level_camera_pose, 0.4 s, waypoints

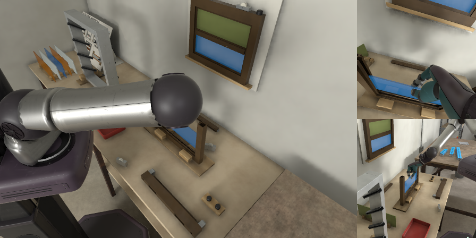R -3 677 723, -22 92 31, 84 1 55, 0, tips 15 38 125, 22 51 126, 6 54 125, -10 43 55, -22 42 50. Camera 845, 0 68 73, 100 0 0
R499669431478592531584501555000t500500500i500500500m500500500r500500500l500500500

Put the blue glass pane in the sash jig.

R499680431479593531584501555000t505517494i498489495m500495498
